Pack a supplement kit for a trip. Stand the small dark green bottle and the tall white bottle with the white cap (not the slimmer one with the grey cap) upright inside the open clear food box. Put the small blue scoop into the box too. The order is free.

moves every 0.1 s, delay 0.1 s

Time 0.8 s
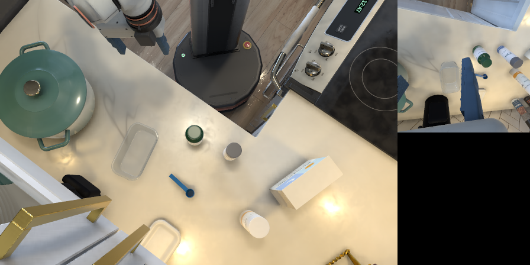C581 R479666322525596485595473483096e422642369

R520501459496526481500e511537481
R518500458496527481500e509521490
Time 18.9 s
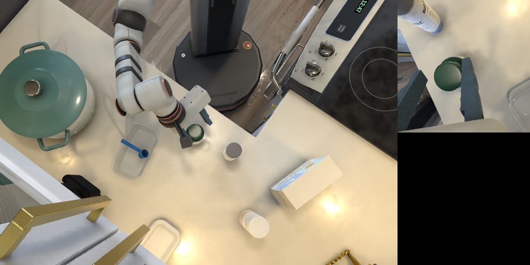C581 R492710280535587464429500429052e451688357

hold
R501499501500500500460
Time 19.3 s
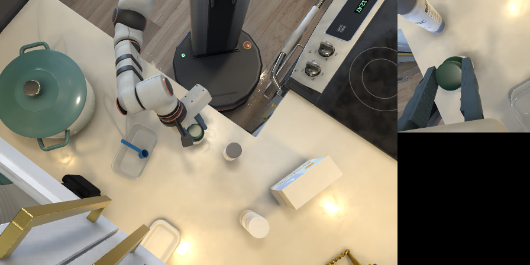C581 R492710280535587464429500429038e451688357

R501500500500500500490
R500499500500500500490
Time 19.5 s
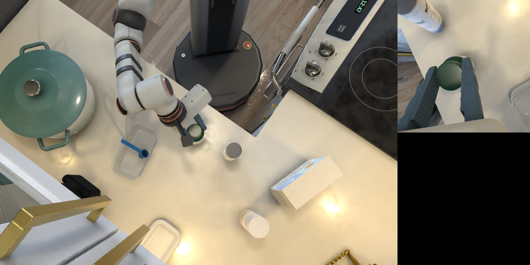C581 R492710280535587464429500429037e451688357

R499494499
R499488499
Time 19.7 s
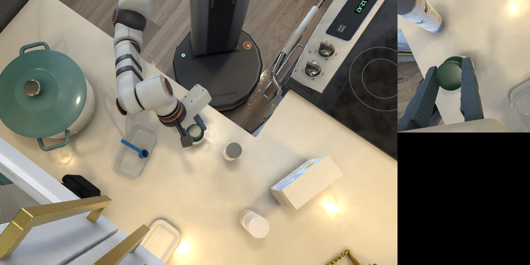C581 R492709280535587464429500429037e452688357

R501482501
R502478502
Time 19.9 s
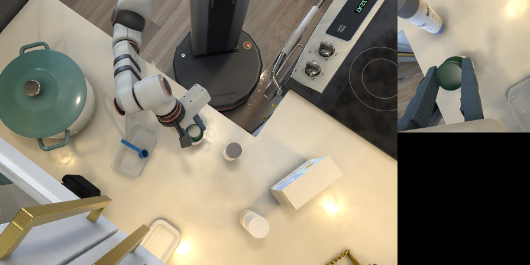C581 R492706280535587464429500429037e451687356

R503479502
R503485502
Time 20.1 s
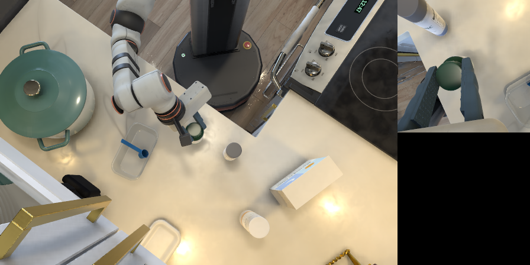C581 R492701280535586464429500429037e451685354

R502492502
hold
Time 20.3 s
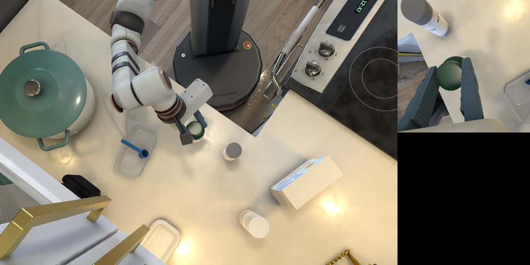C581 R492699280535587464429500429037e451684353

hold
hold
R494495500
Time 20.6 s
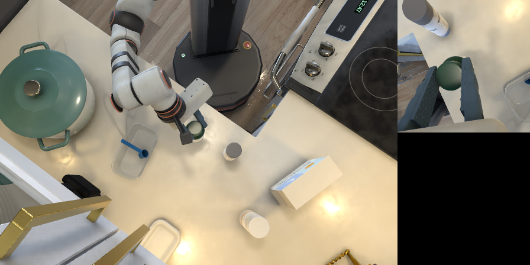C581 R492699280535587464429500429037e451684353

R485489500501501500500
R474482500501503501500
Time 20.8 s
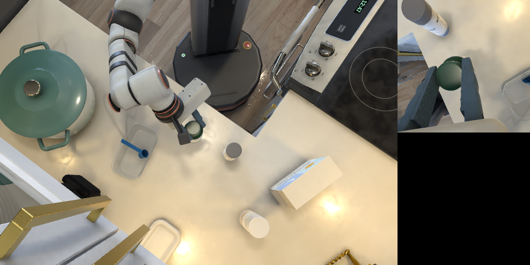C581 R490697280535587464429500430037e450683353

R466476500501504501500
R462471499501505500500
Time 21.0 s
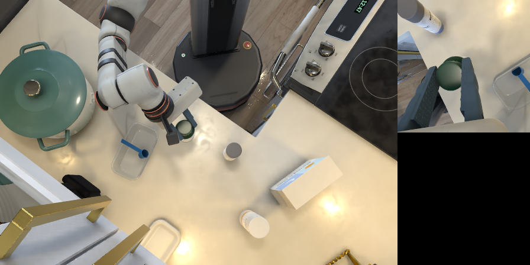C581 R484693280534587465427500431037e446679353

R461470498501506500500
R460472498500507501500
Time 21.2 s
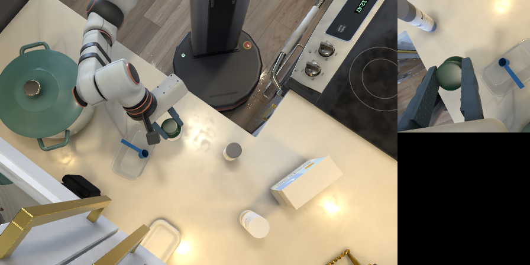C581 R474686280533587464425502434037e440673353

R459477498499507501500
R461495498498507501500
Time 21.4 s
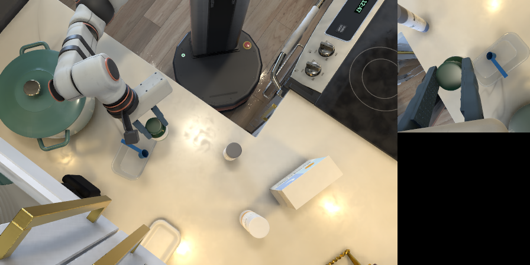C581 R465680279531587463421502438037e436668354

R465514499498507501500
R476520500498505501500
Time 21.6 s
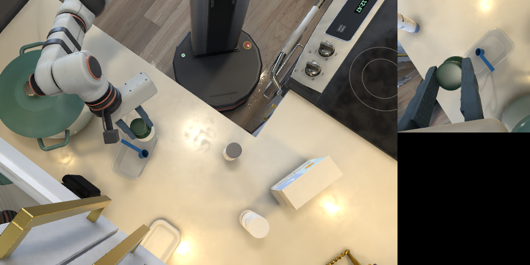C581 R457681279529587460418500442037e432663357

R488517500
R497510500500501500500
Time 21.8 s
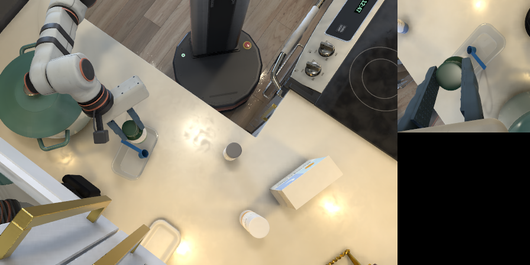C581 R452685279527587458417499445037e428661362

hold
hold
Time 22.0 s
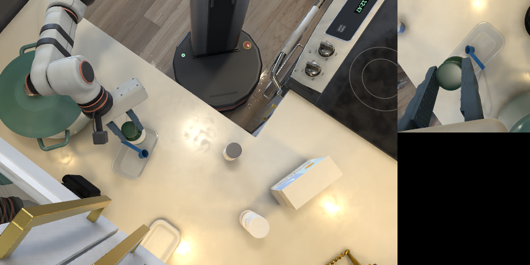C581 R451687278527587458416500446037e428661363

hold
R502506501
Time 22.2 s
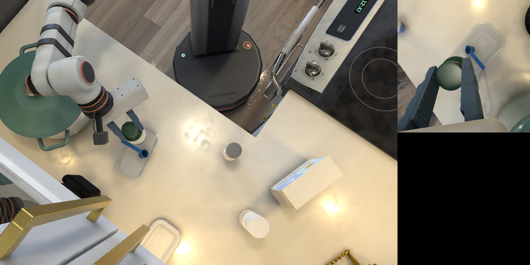C581 R451687278527587458416500446037e428661363

R503514500
R503520500
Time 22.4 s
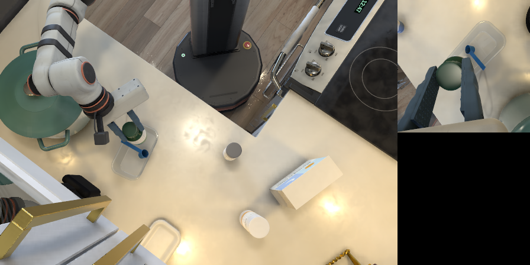C581 R452689278527587458416500446037e428661363

R502525501
R501527501
